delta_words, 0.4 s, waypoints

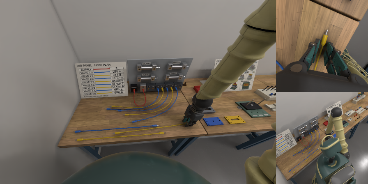R 345 586 321, 6 100 1, 12 0 -99, 24. Head 6 43. Camera 610, 0 68 73, 100 0 0

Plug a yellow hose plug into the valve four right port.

R down 3 E499500
